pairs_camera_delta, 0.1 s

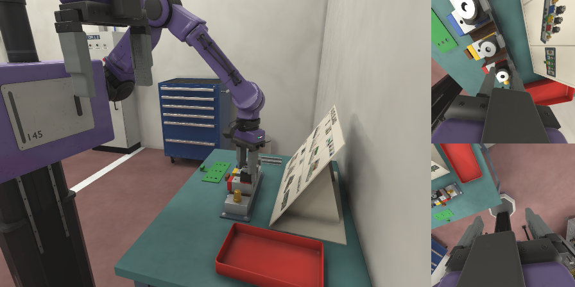R -137 -86 362, 2 94 35, -47 32 -82, 94. L 94 71 783, 2 94 35, 61 27 -74, 34. Base. Camera 468, -2 -94 -35

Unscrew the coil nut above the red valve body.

R: position x=+0 y=+0 z=+0 | L: position x=+0 y=-1 z=+0 rotation rx=+0.7 ry=+31.8 rz=+11.9 | base forward=+0 left=+0 turn_left=+0.0
